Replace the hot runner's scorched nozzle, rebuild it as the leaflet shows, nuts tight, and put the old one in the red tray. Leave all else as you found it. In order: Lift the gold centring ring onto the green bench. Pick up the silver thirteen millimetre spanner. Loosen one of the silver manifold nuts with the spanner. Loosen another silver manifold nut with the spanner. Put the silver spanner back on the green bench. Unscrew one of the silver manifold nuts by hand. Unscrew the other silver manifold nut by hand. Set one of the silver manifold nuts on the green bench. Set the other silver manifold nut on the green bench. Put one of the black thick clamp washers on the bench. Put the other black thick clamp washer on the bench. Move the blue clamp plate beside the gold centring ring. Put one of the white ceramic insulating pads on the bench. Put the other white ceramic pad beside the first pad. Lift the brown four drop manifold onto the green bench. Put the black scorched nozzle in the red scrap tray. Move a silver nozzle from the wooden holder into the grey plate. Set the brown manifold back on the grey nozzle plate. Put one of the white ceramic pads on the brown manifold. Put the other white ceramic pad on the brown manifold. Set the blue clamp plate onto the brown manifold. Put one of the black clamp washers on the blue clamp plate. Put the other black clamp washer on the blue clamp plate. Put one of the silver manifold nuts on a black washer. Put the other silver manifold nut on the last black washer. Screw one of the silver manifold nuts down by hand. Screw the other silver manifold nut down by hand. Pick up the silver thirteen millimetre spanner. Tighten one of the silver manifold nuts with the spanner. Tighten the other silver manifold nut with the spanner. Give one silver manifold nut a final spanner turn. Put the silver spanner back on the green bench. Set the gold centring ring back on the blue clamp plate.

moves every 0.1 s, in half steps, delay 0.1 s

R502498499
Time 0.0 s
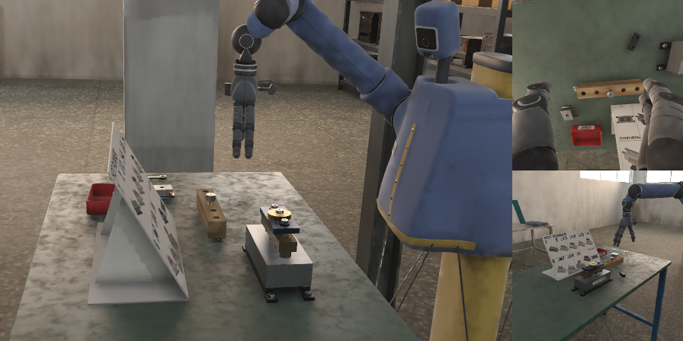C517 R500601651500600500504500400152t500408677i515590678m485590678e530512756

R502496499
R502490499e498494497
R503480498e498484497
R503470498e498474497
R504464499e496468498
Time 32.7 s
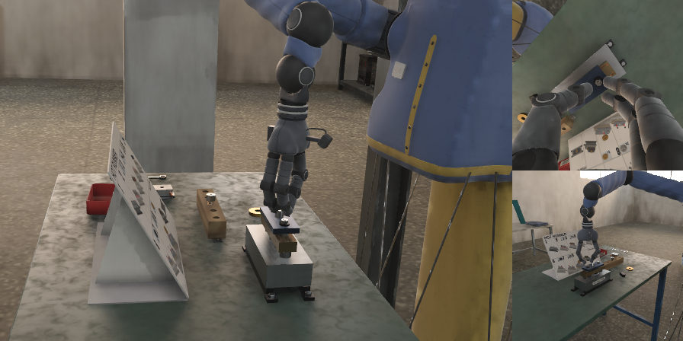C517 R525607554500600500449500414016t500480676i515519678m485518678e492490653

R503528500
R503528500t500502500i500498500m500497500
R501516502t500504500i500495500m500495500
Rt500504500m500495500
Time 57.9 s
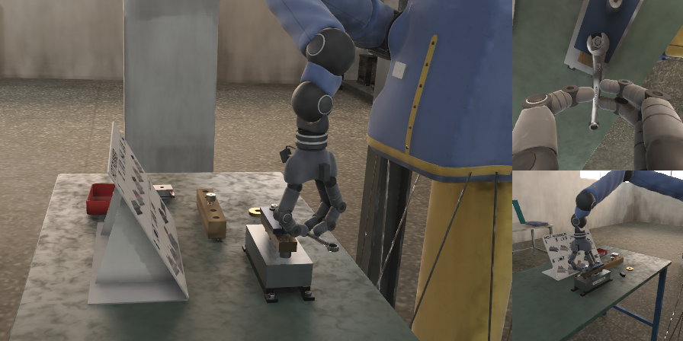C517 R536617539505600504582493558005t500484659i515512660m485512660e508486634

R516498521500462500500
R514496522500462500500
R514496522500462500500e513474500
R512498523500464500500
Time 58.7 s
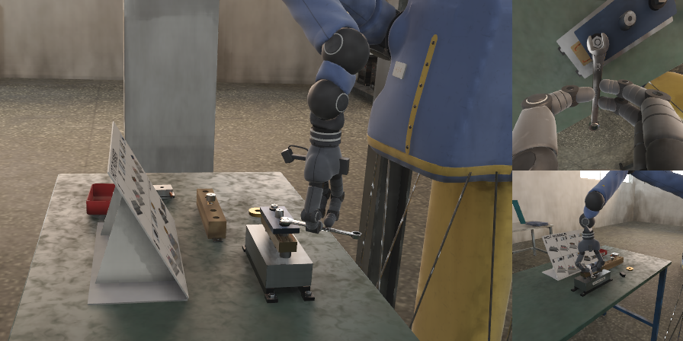C517 R542616547503600506539493592005t500484659i515512660m485512660e512476635

R505496526501462502500
R502496526500462500500
R501496527500462500500
R499496526500464500500
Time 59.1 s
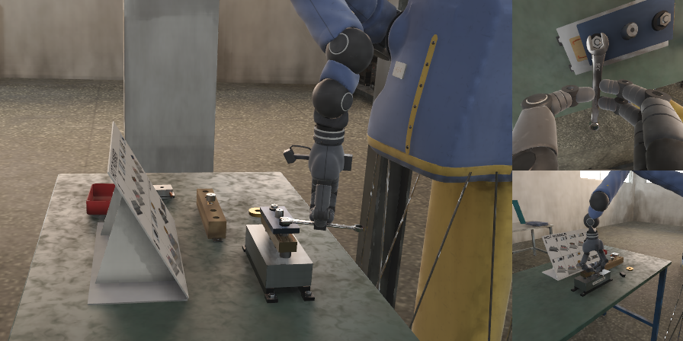C517 R543616553501600507512493599005t500484659i515512660m485512660e514471637

R497498525500464500500
R497496525500462500500
R494496525500462500500e495490514
R494496522500466500500e480506517
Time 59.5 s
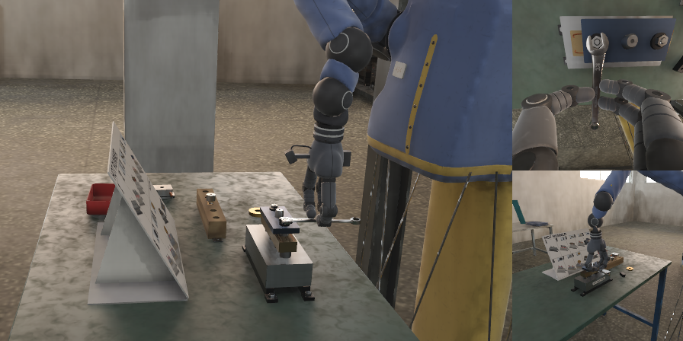C517 R543616558499600506485494599005t500484659i515512660m485512660e515466639

R496498515500478500500e481512512
hold
hold
hold
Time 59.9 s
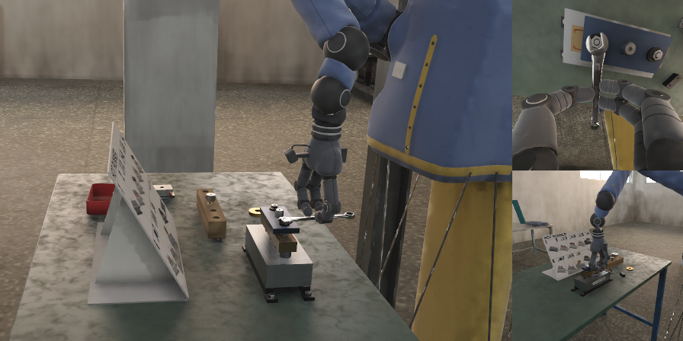C517 R542616561498600506468494595005t500484659i515512660m485512660e513467641

Rt500508495i500494496m500494497
Rt500507496i500494497m500495497
Ri500495497
Rt500506497m500496498
Ri500496498
Rt500505497m500497498
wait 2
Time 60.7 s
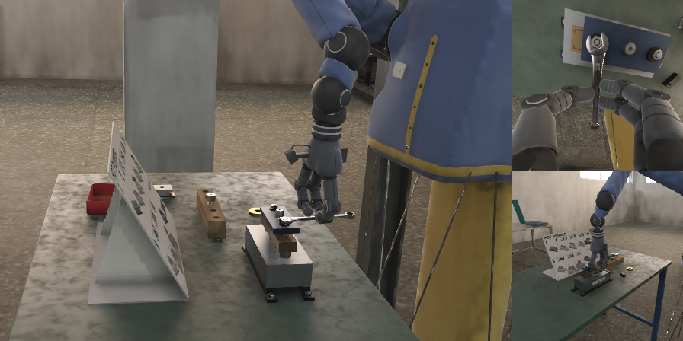C517 R542616561498600506468494595005t500484659i515512660m485512660e513467641

hold
Ri500497498
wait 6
R510496507
R518496514
R522496516
R521498514
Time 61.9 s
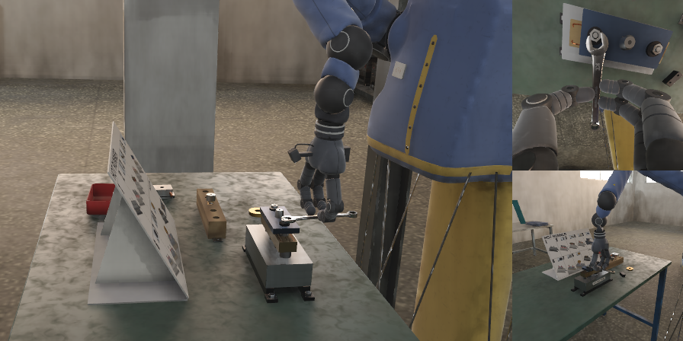C517 R544616562498600506468494595006t500484659i515512660m485512660e513467642

R514498509
hold
hold
hold
R503488500
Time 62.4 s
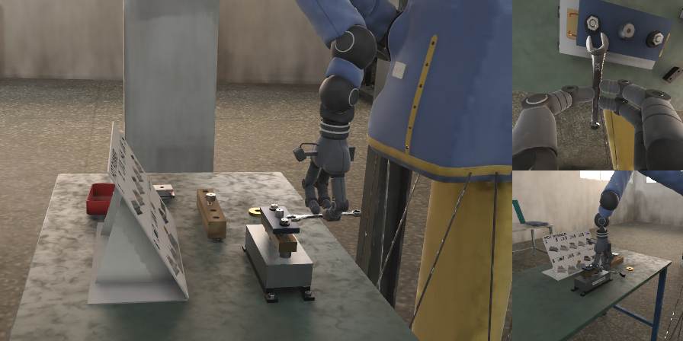C517 R546616564498600506469494595006t500484659i515512660m485512660e512466642

R502476503
R501458512m500497499
R498450524500502500500
R492454549498504501500i500497499
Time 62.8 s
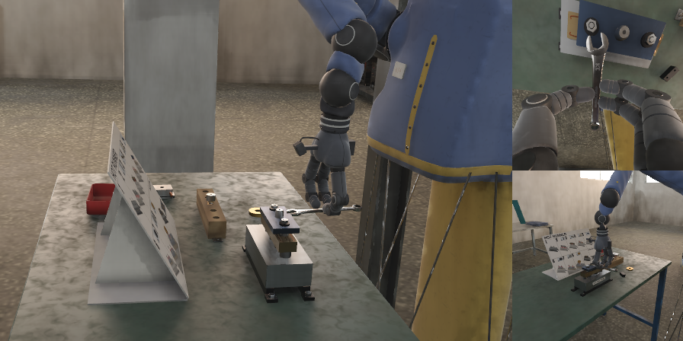C517 R546612565498600506469494595006t500484659i515512660m485512660e512463644

R487470572497506500500
R488496580499506498500e460490563
R487520570499506498500e464506545
R492536546e473520521
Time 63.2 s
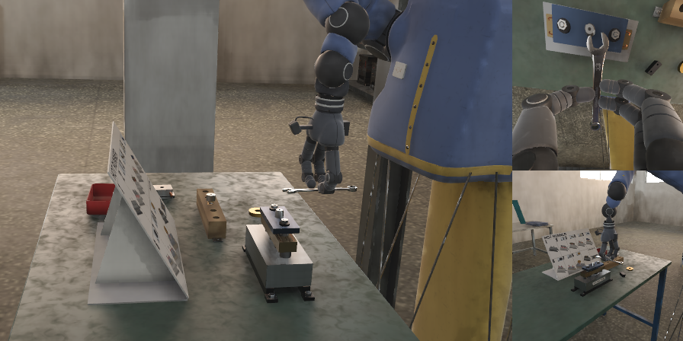C517 R544606576498600504472495596005t500484659i515512661m485512661e507458657

R497540525e480526503
R503532508
R504520502
R503508500
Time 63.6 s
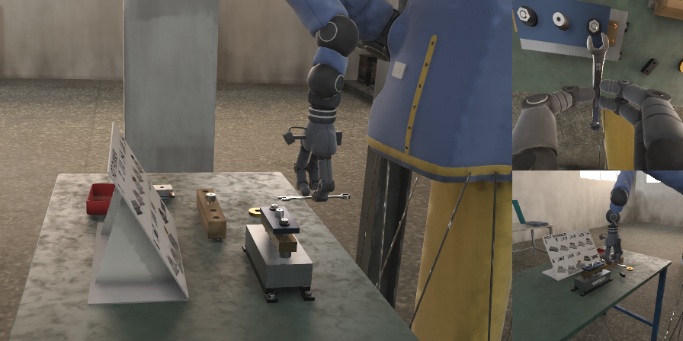C517 R542613584499600504474496596005t500484659i515512661m485512661e503462659

R503502500
hold
hold
hold
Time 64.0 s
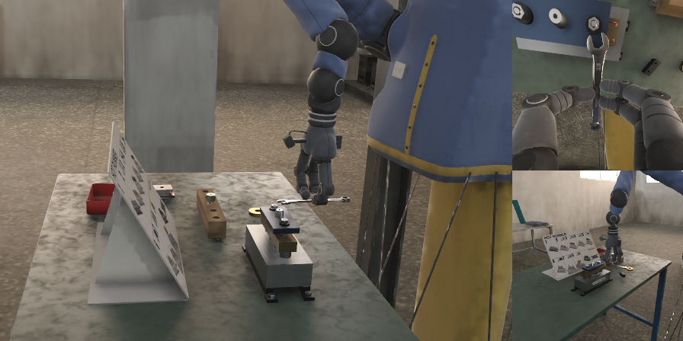C517 R542615584499600504473496596005t500484659i515512661m485512661e502463658

hold
R503498498
hold
R503498498
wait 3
R502498499503502500500
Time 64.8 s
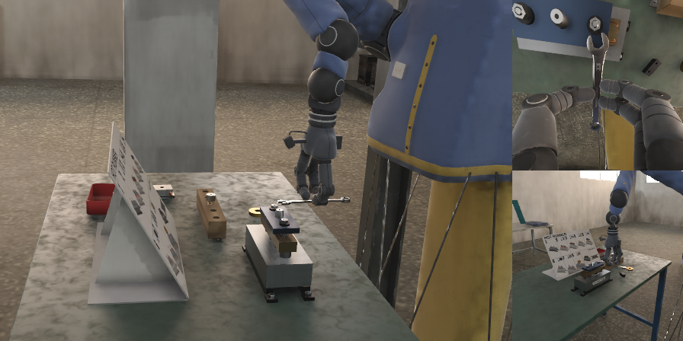C517 R543615584499600504473496596005t500484659i515512661m485512661e502463658

R498500497504502502500
R495500496
R495500496
R499500498
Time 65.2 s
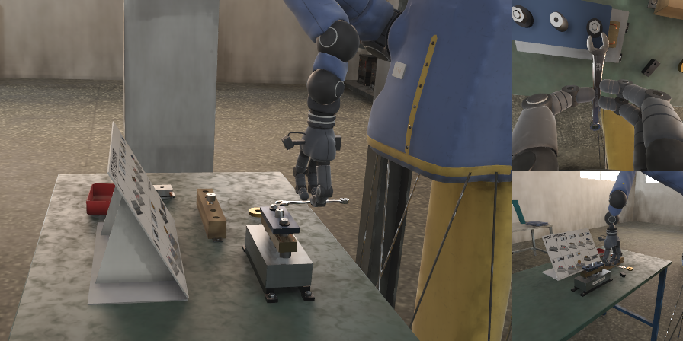C517 R541616584498600506474494596005t500484659i515512661m485512661e503463656

R502502499
R502500496
R504500492
R506498488500512500500
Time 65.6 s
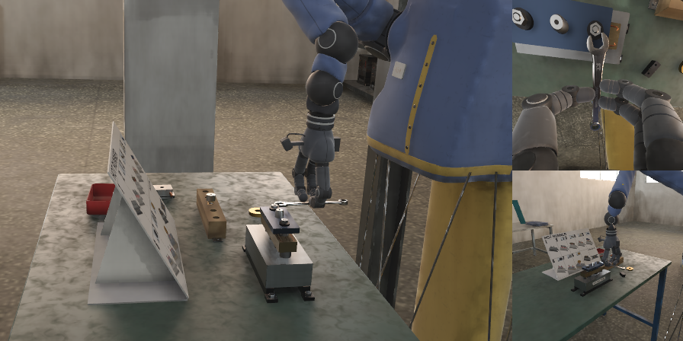C517 R541616583498600506474494596005t500484659i515512661m485512661e503464656

R508498481500524500500
R506498478500528500500t500504498i500496497m500496497
R505498476500530500500
R503498475500530500500
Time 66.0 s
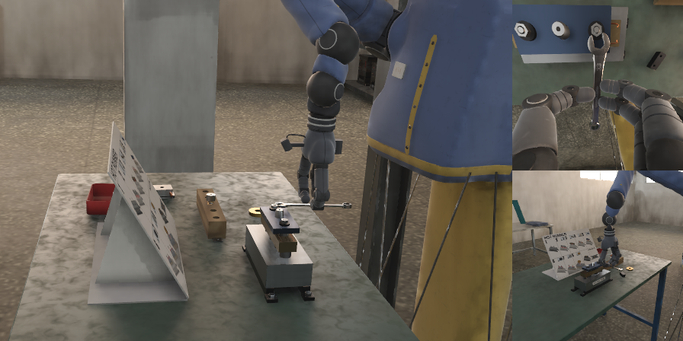C517 R542616579499600506490494599005t500485659i515513661m485512661e503466654

R503498478500528500500e499516488
R499498486
R494498495500506500500
hold
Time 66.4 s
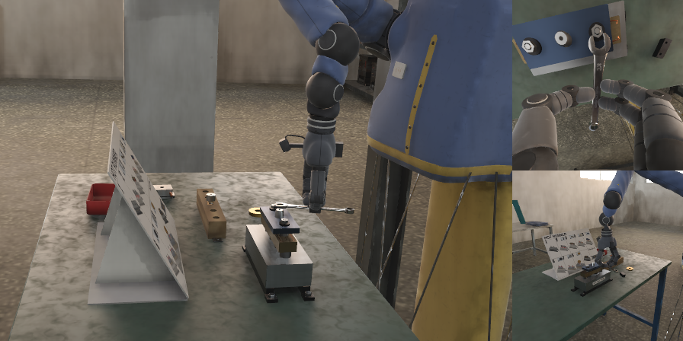C517 R542616576501600507506493600006t500484659i515513661m485512660e502469653

hold
hold
hold
R496496498501498502500t500506496i500494497m500494497
R488498497503496500500t500509495i500492496m500492496
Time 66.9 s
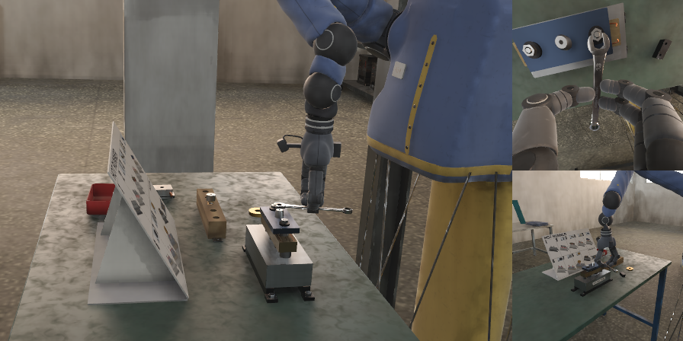C517 R541616576501600507507493600006t500484659i515513661m485512660e502469653

R491498502503490500500
R497498510500484500500i500491496
R500498517498474501500
R500498523500466500500
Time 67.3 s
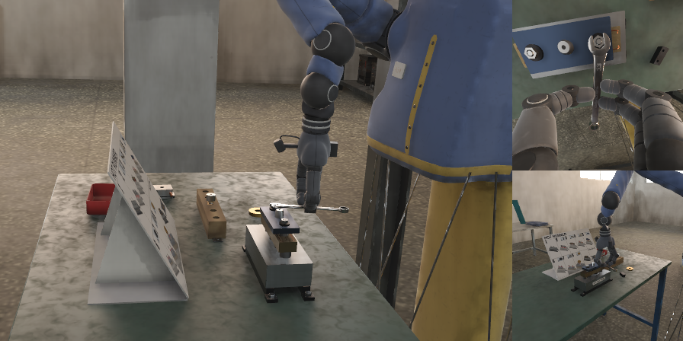C517 R539616576500600508502492600006t500485659i515513661m485512660e502468653

R497498525500460500500
R497498525500460500500e507478510
R495498524500460500500
R492498523501460502500
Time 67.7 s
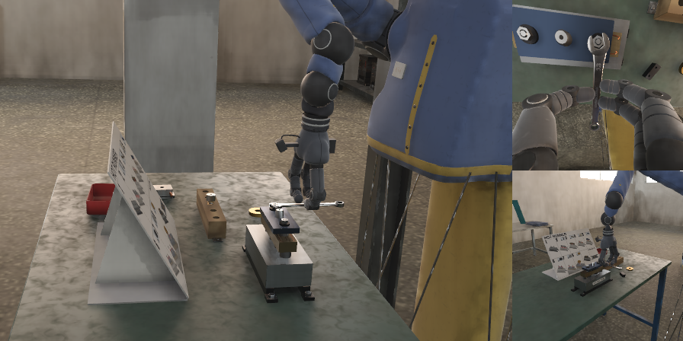C517 R538616581498600507474493596005t500484659i515512661m485512661e504464655

R491498522500460500500
R490496520500460500500
R488498521502460499500
R487498520500462500500
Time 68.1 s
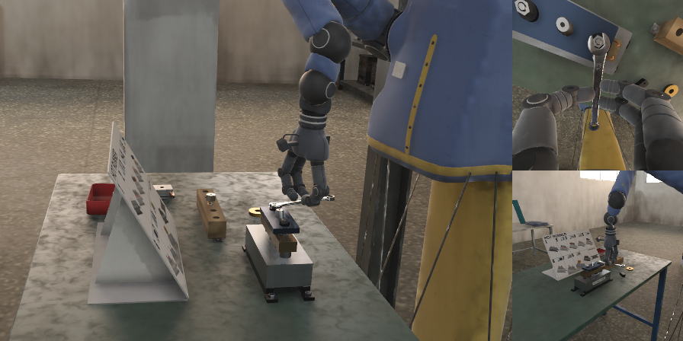C517 R536616586496600506448493585005t500484659i515513661m485512661e505460658

R486498518500462500500
R483498518500460500500e505484514
R482498516500460500500
R482496513500462500500
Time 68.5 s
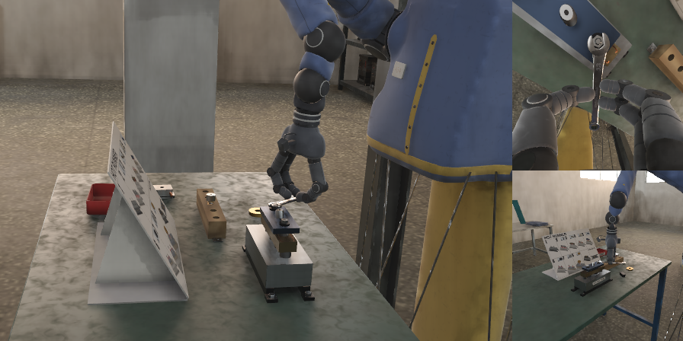C517 R532617590494600505426493567005t500484659i515512661m485512661e505456661

R481496512500460500500
R478498511501460502500
R480498510501462502500
R480498507500462500500
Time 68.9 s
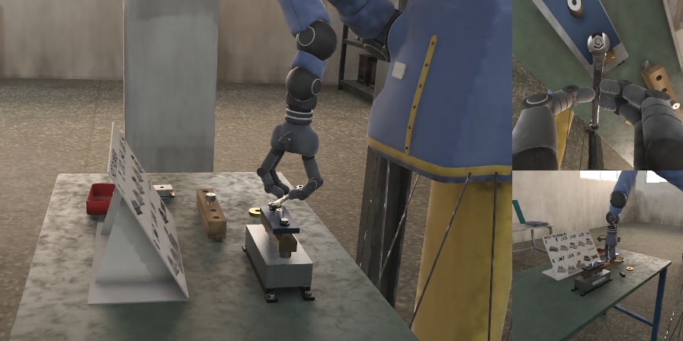C517 R527616593493600503410492543005t500484659i515512661m485512661e506453664

R479498506500460500500
R478498504500460500500e503490508
R477498502500460500500
R478496501500462500500
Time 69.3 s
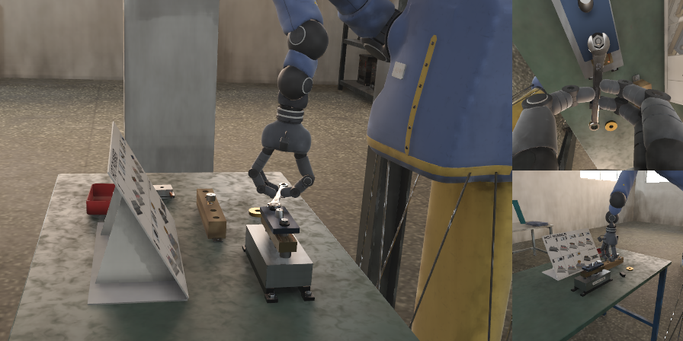C517 R522617594493600501401493515005t500484659i515512661m485512661e506451666

R477496500501462502500
R476498498501460502500
R478498494500460500500
R478498494500460500500
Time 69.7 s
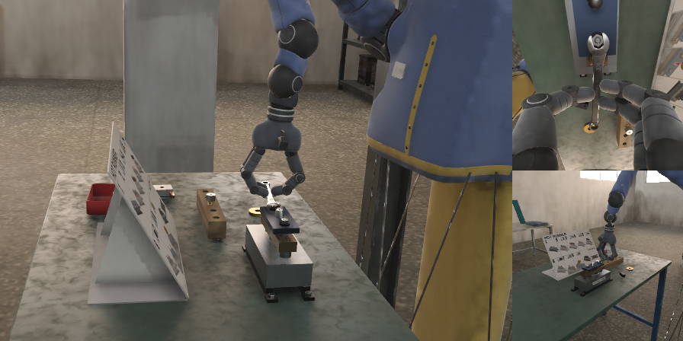C517 R517616594492600499401492488005t500484659i515512661m485512661e507449668

R478498491500462500500
R481498492500464500500e505496496
R490496493500476500500e505496496
Re500502497
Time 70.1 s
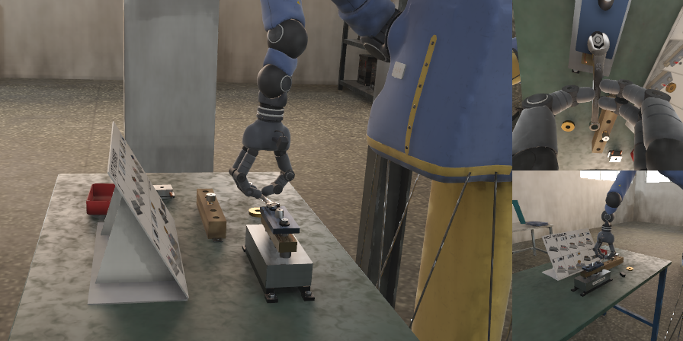C517 R512617593493600497407493464005t500484659i515512661m485512661e507448669

hold
hold
R506498501500502500500t500508495i500492495m500494496
R507498500500504500500t500507496i500493496m500494497
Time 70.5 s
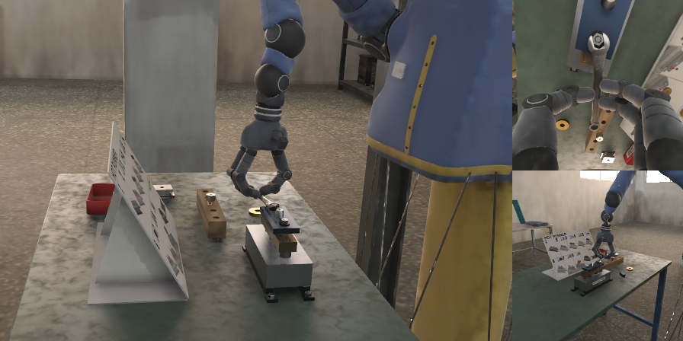C517 R511617593493600497410493457005t500484659i515512661m485512661e507448669

R507498500500504500500t500506496i500494496m500495497
hold
Rt500505497m500496498
Ri500495496
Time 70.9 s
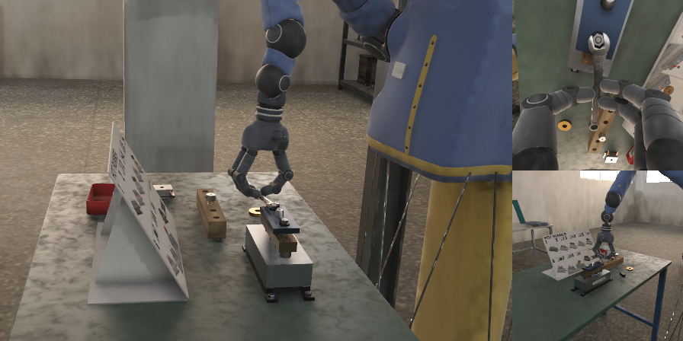C517 R512617593494600497409493460005t500484659i515513661m485512661e507448669

Rt500504497
Ri500495497
Rm500497498
hold
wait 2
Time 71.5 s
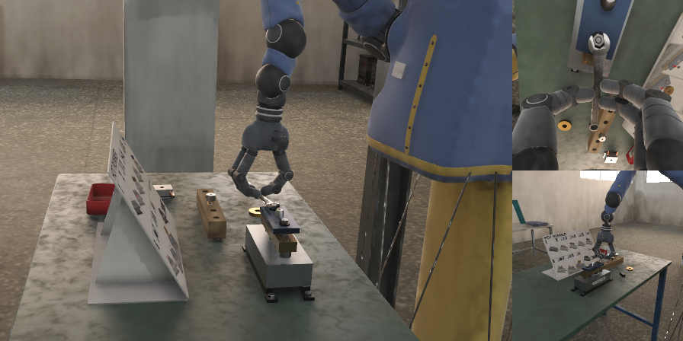C517 R512617593494600497409493460006t500484659i515513661m485512660e507448668

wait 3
R501496502
R496496508
R491496514
R486496518
R486496518
